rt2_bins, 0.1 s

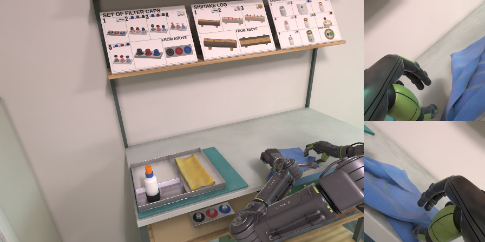R 465 -104 28, 52 13 -84, 82 21 54, 31, tips 15 24 125, 24 70 125, 6 70 125, -10 40 66, -21 39 59. L 471 121 57, 51 -14 -85, -82 23 -53, 32, tips 16 -23 125, 24 -70 125, 6 -70 125, -10 -40 66, -21 -39 60. Base. Camera -248 731 699, 88 -26 -41, -32 -94 -9

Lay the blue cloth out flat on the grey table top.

0 128 128 128 128 129 132 159 128 128 128 128 128 128 128 128 128 128 128 128 128 128 128 131 120 132 128 128 116 170 128 128 128 128 128 128 128 128 128 128 128 128 128 128 128 128 128 128
